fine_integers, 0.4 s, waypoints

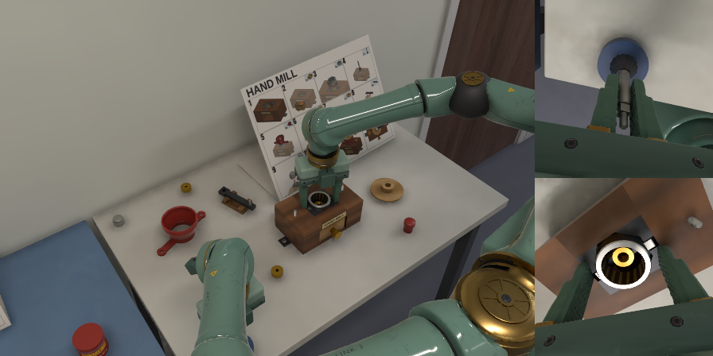R 553 47 888, 0 0 -100, -44 -90 0, 65. L 415 397 878, 0 -1 -100, -6 -100 1, 12. Base. Camera -11 649 1731, 57 -45 -69, -64 -77 -2
55252,4734,88777,-30566,7130,85,6550,41518,39676,87809,31315,-941,27,1250,0,0,0

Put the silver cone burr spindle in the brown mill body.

55325,4615,89903,-30550,7126,86,6553,41485,39633,88999,31312,-943,33,0,1,0,0
